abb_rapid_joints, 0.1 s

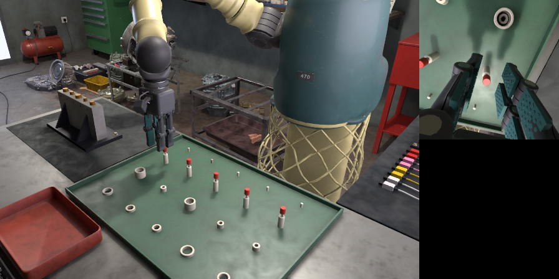R joints 133 34 34 108 121 57 -124, 718 -213 83, 0 0 -100, -16 -99 0, 30. Torso joints 582. Camera 1323 344 522, -74 -48 -48, -55 84 0
MoveAbsJ [133.4,33.7,34.0,107.8,120.6,57.0,-123.8], vmax, fine, tool0;
g_MoveTo 30.1;
Set_torso [582.0];

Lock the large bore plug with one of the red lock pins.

MoveAbsJ [132.7,33.8,33.7,108.0,119.8,56.1,-123.5], vmax, fine, tool0;
g_MoveTo 30.6;
